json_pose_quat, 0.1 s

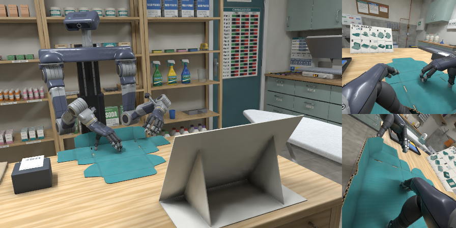R 512 -8 875, 3 2 -100, 50 86 3, 96, tips 15 -13 122, 21 106 124, 4 108 125, -13 107 122, -28 104 102. L 488 185 926, 17 -71 -68, -97 1 -25, 96, tips 15 18 121, 21 -100 126, 4 -106 125, -13 -104 121, -28 -104 102. Base. Camera 1774 -190 1347, -90 36 -25, 38 92 -3
{"right": {"position": [0.512, -0.008, 0.875], "rotation": [0.009, 0.261, 0.965, 0.014], "gripper": 0.096, "thumb": [0.015, -0.013, 0.122], "index": [0.021, 0.106, 0.124], "middle": [0.004, 0.108, 0.125], "ring": [-0.013, 0.107, 0.122], "little": [-0.028, 0.104, 0.102]}, "left": {"position": [0.488, 0.185, 0.926], "rotation": [0.189, 0.610, -0.685, 0.351], "gripper": 0.096, "thumb": [0.015, 0.018, 0.121], "index": [0.021, -0.100, 0.126], "middle": [0.004, -0.106, 0.125], "ring": [-0.013, -0.104, 0.121], "little": [-0.028, -0.104, 0.102]}, "base": [0.000, 0.000, 0.000]}

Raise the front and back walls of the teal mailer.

{"right": {"position": [0.508, -0.009, 0.864], "rotation": [-0.001, 0.256, 0.967, 0.001], "gripper": 0.090, "thumb": [0.013, -0.005, 0.124], "middle": [0.007, 0.095, 0.127]}, "left": {"position": [0.509, 0.168, 0.927], "rotation": [0.184, 0.616, -0.679, 0.355], "index": [0.021, -0.106, 0.124], "middle": [0.004, -0.107, 0.125], "ring": [-0.013, -0.107, 0.122], "little": [-0.028, -0.105, 0.102]}}
